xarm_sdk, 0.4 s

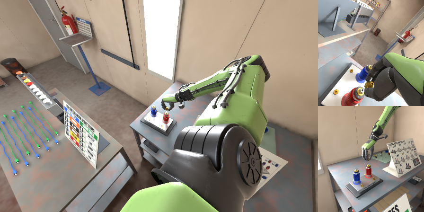R 376 -504 1027, 7 2 -100, 99 12 7, 14, tips 15 30 124, 24 59 126, 6 60 125, -10 43 55. Base. Head -52 50. Camera 97 -61 1670, 40 -51 -77, -79 -61 0
arm.set_servo_cartesian([376.2, -504.3, 1026.9, 175.9, -0.8, 97.0])
arm.set_gripper_position(123)
arm.move_thumb(14.6, 30.3, 124.0)
arm.move_index(23.5, 58.5, 125.5)
arm.move_middle(5.9, 59.8, 125.5)
arm.move_ring(-10.0, 42.7, 55.5)
base.move(0.0, 0.0, 0.0)
head.move(-52.1, 50.0)

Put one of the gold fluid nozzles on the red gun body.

arm.set_servo_cartesian([377.2, -504.2, 1008.1, 175.8, -0.8, 97.0])
arm.set_gripper_position(4)
arm.move_thumb(15.4, 38.2, 122.0)
arm.move_index(22.7, 54.3, 124.2)
arm.move_middle(6.4, 56.4, 124.1)
arm.move_ring(-10.0, 42.8, 55.4)
